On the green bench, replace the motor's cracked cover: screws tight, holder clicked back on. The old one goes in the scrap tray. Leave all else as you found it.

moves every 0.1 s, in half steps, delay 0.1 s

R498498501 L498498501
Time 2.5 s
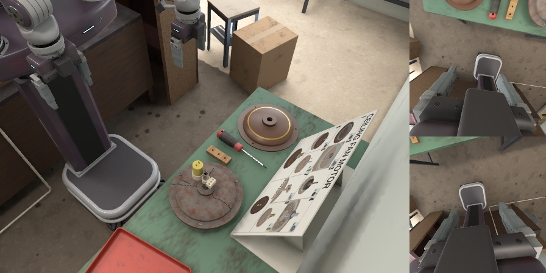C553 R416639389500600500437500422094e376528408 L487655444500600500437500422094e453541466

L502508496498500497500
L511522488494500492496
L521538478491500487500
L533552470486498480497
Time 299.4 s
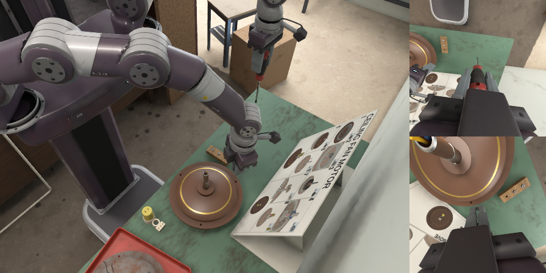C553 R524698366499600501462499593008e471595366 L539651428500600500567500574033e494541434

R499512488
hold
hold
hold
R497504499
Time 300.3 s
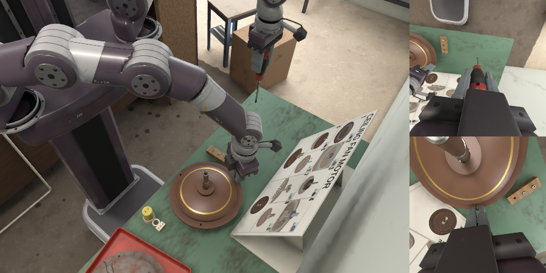C553 R524702364500600500463499593008e472599365 L539651428500600500567500574033e494541434

R497504499
hold
hold
hold
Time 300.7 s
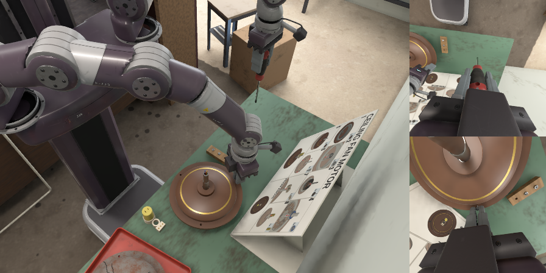C553 R524703364500600500463500593008e472600365 L539651428500600500567500574033e494541434

hold
R499498498
R499500498
R497502499
R497502499500500500500
R497502499
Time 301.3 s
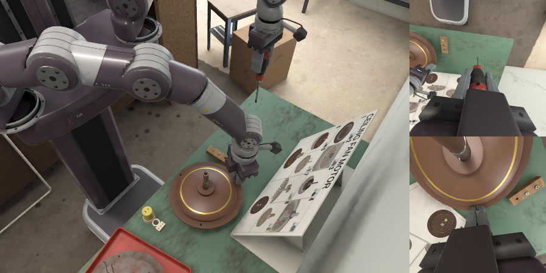C553 R524704364500600500463499593008e472601365 L539651428500600500567500574033e494541434

R497502499
hold
hold
hold
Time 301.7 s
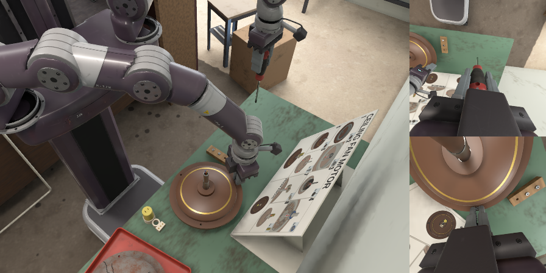C553 R524705364500600501463499593008e472601365 L539651428500600500567500574033e494541434

R497496499500500500514
R497498499500500500511
R497498499
hold
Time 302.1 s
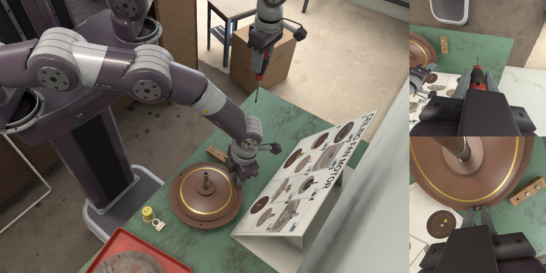C553 R524704364500600500463500593019e472601365 L539651428500600500567500574033e494541434

hold
R496494501
R496488501
R497478499
R497472499500498500504
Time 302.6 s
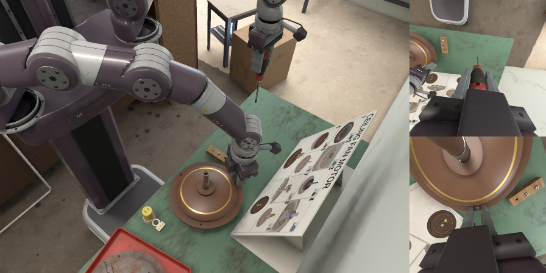C553 R524703364500600500463500593019e472599365 L539651428500600500567500574033e494541434

R495476506500492500500
R493482517500484500500
R488482528500476500500
R487480534500468500500
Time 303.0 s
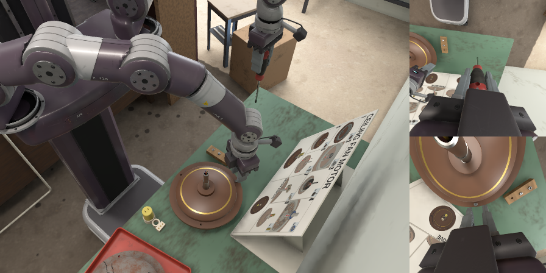C553 R523699366500600500455500589023e471594367 L539651428500600500567500574033e494541434

R485484535500464500500
R484490533500462500503
R483498529500464500500
R481504525501464502495
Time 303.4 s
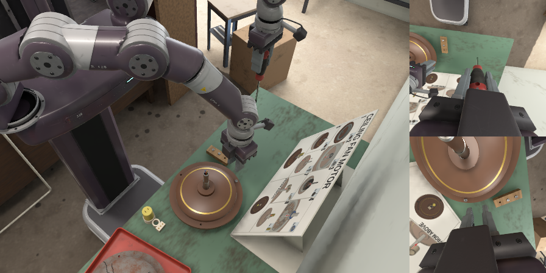C553 R521696374500600500433500574026e470590371 L539651428500600500567500574033e494541434

R481504525501464502500
R481504525500462500500
R480506524500462500500
R480506524502464499500
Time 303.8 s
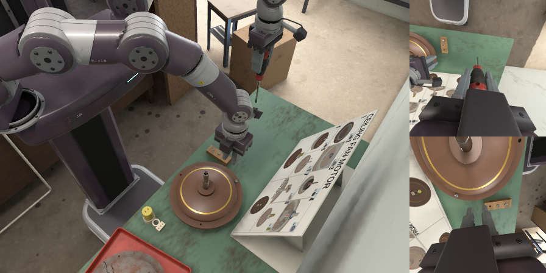C553 R517698379500600500415500553021e470590375 L539651428500600500567500574033e494541434

R483504524502464499500
R481504525500464500500
R481504525500464500500
R481504525500464500500
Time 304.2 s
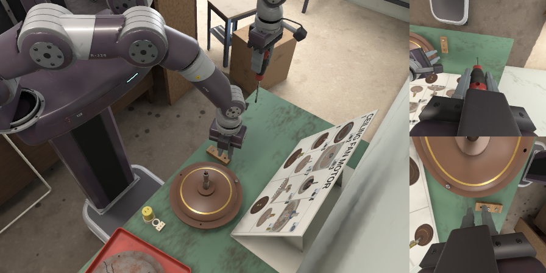C553 R514699385500600500404500529021e469589378 L539651428500600500567500574033e494541434

R480504524500464500500
R480504524500464500500
R482504523500464500500
R482504523501462502500
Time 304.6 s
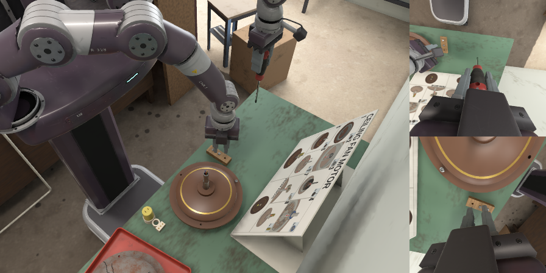C553 R510700390500600500400500502021e468588382 L539651428500600500567500574033e494541434

R483504524501462502500
R481506525502464499500
R480512524502464499500
R480520521500466500500
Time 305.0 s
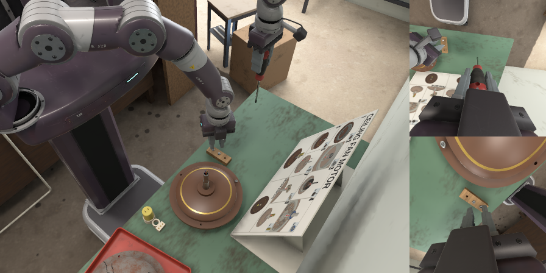C553 R507702395500600500403500474021e467589385 L539651428500600500567500574033e494541434

R484526516500472500500
R488526511500478500500
R493516505
hold
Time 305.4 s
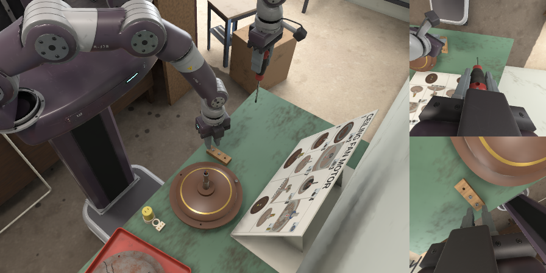C553 R504707398499600500410499456021e467593387 L539651428500600500567500574033e494541434

R497498499502500499500
hold
hold
R499504498500500500497
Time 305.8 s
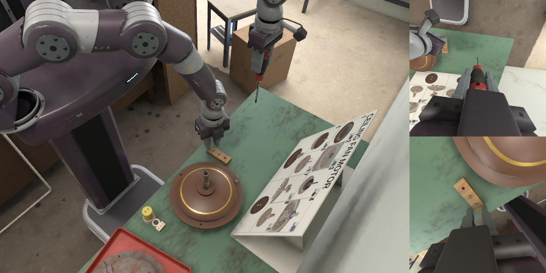C553 R504708398500600501410500456021e467593387 L539651428500600500567500574033e494541434

R499510498
R499512498500500500507
R497512499
R497510499
